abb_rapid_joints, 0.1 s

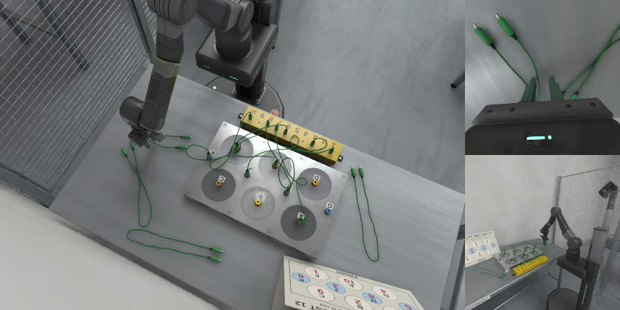R joints 3 51 86 0 41 -87, 576 -95 38, 3 0 -100, 99 -11 3, 25. Torso joints 489. Base. Camera 909 418 1195, -34 -17 -93, -44 90 0
MoveAbsJ [3.3,51.0,85.9,0.2,41.3,-87.3], vmax, fine, tool0;
g_MoveTo 25.4;
Set_torso [489.2];
Set_base [0.0,0.0,0.0];

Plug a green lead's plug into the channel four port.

MoveAbsJ [3.8,48.0,86.1,1.8,43.2,-82.2], vmax, fine, tool0;
Set_base [-0.1,0.0,0.0];
